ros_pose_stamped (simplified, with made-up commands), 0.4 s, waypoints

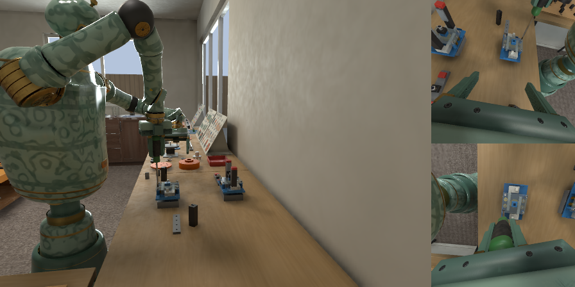R 337 5 989, -2 7 -100, 93 37 1, 29. L 397 242 939, 0 -71 -71, -100 0 0, 100. Base. Camera 454 -958 1216, 11 97 -20, 99 -11 1
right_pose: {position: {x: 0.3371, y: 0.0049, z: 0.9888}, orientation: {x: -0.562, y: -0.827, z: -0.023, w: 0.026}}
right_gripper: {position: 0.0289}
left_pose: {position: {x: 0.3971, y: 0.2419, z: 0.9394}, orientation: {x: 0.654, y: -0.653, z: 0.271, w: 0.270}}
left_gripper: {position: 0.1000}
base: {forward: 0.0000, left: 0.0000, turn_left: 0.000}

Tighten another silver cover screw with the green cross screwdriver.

right_pose: {position: {x: 0.3382, y: 0.0028, z: 0.9974}, orientation: {x: -0.359, y: -0.933, z: -0.014, w: 0.033}}
right_gripper: {position: 0.0000}
left_pose: {position: {x: 0.3973, y: 0.2415, z: 0.9396}, orientation: {x: 0.654, y: -0.653, z: 0.271, w: 0.270}}
base: {forward: 0.0002, left: 0.0000, turn_left: 0.000}
